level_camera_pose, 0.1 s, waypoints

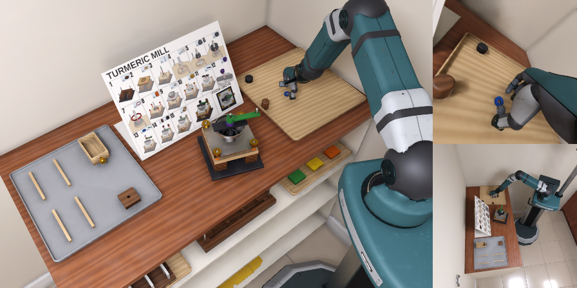R 249 1010 1035, 0 100 -1, -15 1 99, 19, tips 17 23 106, 17 71 107, 6 43 74. Base. Camera 1029, -1 78 62, 100 1 0
R562752509500600499485501599019t500500500i500500500m500500500 B500500500

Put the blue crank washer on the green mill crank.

R562755509500600500484500599019m500500499
